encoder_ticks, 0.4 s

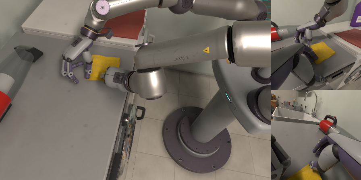R joints -13 73 27 18 46 -26, 747 17 21, -3 38 -92, 85 49 17, 29, tips 17 29 137, 25 75 138, 5 75 137, -11 30 88. L joints -11 45 85 33 23 -31, 595 30 22, -16 -47 -87, -94 34 -1, 60, tips 16 -13 137, 26 -90 138, 6 -89 137, -11 -31 88. Camera 607 453 574, -9 -55 -83, -100 8 5
1895,2883,2358,2254,2572,1755,29,17,29,137,25,75,138,5,75,137,-11,30,88,1918,2559,3019,2427,2314,1692,60,16,-13,137,26,-90,138,6,-89,137,-11,-31,88

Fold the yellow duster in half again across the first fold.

1897,2886,2360,2257,2569,1749,34,14,24,138,24,75,138,5,75,137,-11,30,88,1917,2557,3018,2421,2316,1699,60,17,-14,137,26,-90,138,5,-89,138,-11,-31,88
